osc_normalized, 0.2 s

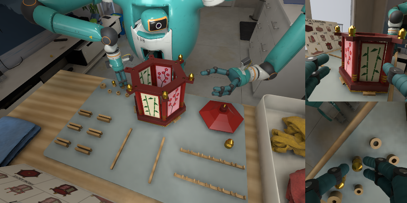R 289 -118 831, 0 0 -100, 71 71 0, 22, tips 0 -20 145, 12 19 146, -12 19 146. L 302 296 935, 50 -86 0, -86 -50 0, 89, tips 0 54 145, 12 -53 146, -12 -53 147. Base. Camera 796 265 1340, -62 -27 -74, -33 94 -7

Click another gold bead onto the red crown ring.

[-0.001, 0.000, -0.021, 0.000, 0.000, 0.000, 0.64, 0.000, 0.000, 0.000, 0.000, 0.000, 0.000, 0.000, 0.000, 0.000, 0.000, 0.000, 0.000, 0.000, 0.000, 0.000, -0.42, 0.000, 0.000, 0.000, 0.000, 0.000, 0.000, 0.000, 0.000, 0.000, 0.000, 0.000, 0.000]
